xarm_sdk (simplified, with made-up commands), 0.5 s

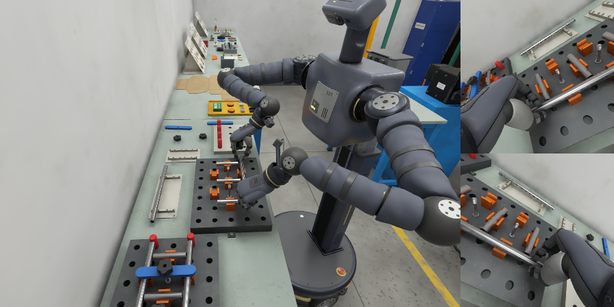R 413 -37 931, 4 14 -99, 97 -25 0, 4, tips 15 32 124, 16 57 126, 7 45 63, -10 42 56, -22 42 51. L 472 202 931, -4 -14 -99, -97 24 0, 3, tips 15 -34 124, 16 -59 125, 7 -45 63, -10 -43 56, -22 -41 51. Base. Camera 698 717 1504, -25 -78 -57, -95 30 1
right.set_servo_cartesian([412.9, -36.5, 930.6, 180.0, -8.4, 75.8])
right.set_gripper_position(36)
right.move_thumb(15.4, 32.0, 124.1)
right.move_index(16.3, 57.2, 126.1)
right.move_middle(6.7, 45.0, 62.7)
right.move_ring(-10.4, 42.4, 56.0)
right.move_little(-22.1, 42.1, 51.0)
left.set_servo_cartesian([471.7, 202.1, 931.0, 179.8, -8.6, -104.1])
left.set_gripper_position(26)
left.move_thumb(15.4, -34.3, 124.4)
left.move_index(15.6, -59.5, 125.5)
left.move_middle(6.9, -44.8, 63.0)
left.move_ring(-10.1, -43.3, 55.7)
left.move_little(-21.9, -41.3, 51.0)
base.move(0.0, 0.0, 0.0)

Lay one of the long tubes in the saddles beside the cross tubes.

right.set_servo_cartesian([414.6, -36.7, 924.0, 180.0, -8.5, 75.8])
right.set_gripper_position(23)
right.move_thumb(15.3, 31.0, 124.1)
right.move_index(16.0, 58.3, 126.0)
right.move_middle(6.6, 45.1, 63.3)
right.move_ring(-10.6, 42.6, 55.6)
right.move_little(-21.7, 42.1, 51.2)
left.set_servo_cartesian([473.1, 201.0, 924.0, 179.8, -8.6, -104.1])
left.set_gripper_position(13)
left.move_thumb(15.3, -33.3, 124.4)
left.move_index(15.5, -60.7, 125.6)
left.move_middle(6.9, -44.8, 62.8)
left.move_ring(-10.2, -43.6, 55.4)
left.move_little(-21.4, -41.3, 51.0)
